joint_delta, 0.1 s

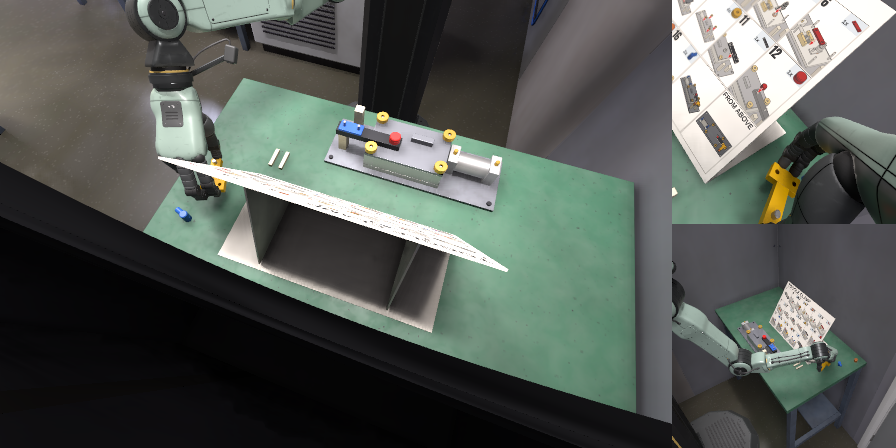R joints 31 26 79 29 -79 -49, 667 -219 871, 2 1 -100, 94 34 2, 68, tips 19 13 149, 30 101 150, 8 101 150, -14 52 67. Torso joints 684. Base. Camera 914 135 1405, -37 -14 -92, -33 94 -1

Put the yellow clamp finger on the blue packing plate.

R504488527503489510485t501522497i499489499m500489498r500500500 B500500500
